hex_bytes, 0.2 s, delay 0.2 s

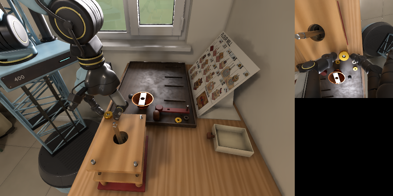R -141 342 321, 0 100 0, -94 0 35, 36, tips 0 -31 176, 30 123 159, 0 29 178, -30 125 157. Camera 1364, -2 66 75, 100 3 0

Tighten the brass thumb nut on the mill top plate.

800800800800800800CD480083C8018008008008007CF801800800800
